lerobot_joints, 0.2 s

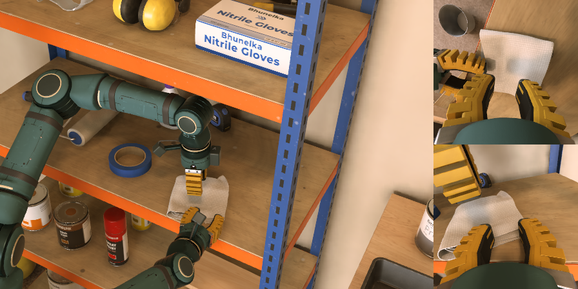R joints -31 82 39 69 74 20 45, 397 513 967, -15 98 -13, 99 14 -4, 37. L joints 112 41 106 99 -60 89 15, 349 554 1028, 5 2 -100, -33 94 1, 33. Torso joints 11. Camera 859 -380 2006, -35 70 -63, 88 47 4
{"right_j1.pos": -30.8, "right_j2.pos": 82.0, "right_j3.pos": 39.3, "right_j4.pos": 68.5, "right_j5.pos": 73.7, "right_j6.pos": 19.7, "right_j7.pos": 45.3, "right_grip.pos": 42, "left_j1.pos": 111.5, "left_j2.pos": 40.8, "left_j3.pos": 105.8, "left_j4.pos": 98.9, "left_j5.pos": -60.3, "left_j6.pos": 89.1, "left_j7.pos": 14.7, "left_grip.pos": 38, "t1.pos": 10.5}

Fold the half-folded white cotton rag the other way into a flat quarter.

{"right_j1.pos": -31.0, "right_j2.pos": 82.2, "right_j3.pos": 38.9, "right_j4.pos": 68.4, "right_j5.pos": 73.5, "right_j6.pos": 19.8, "right_j7.pos": 45.7, "right_grip.pos": 40, "left_j1.pos": 111.4, "left_j2.pos": 40.9, "left_j3.pos": 105.7, "left_j4.pos": 98.8, "left_j5.pos": -60.3, "left_j6.pos": 89.2, "left_j7.pos": 14.6, "left_grip.pos": 35, "t1.pos": 10.4}
